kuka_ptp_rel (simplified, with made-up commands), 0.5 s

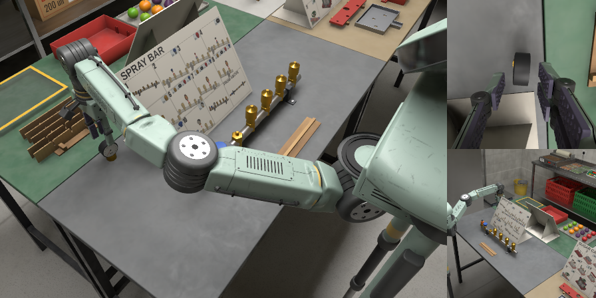R joints -42 105 88 54 -101 -100 83, 861 156 95, 0 1 -100, 99 -12 0, 40. Torso joints 620. Base. Camera 191 548 830, 38 -55 -75, -82 -58 0

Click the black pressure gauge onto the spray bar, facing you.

PTP_REL {A1 -1.41, A2 -4.56, A3 0.33, A4 4.40, A5 3.05, A6 3.52, A7 1.17}
GRIP(33.3)
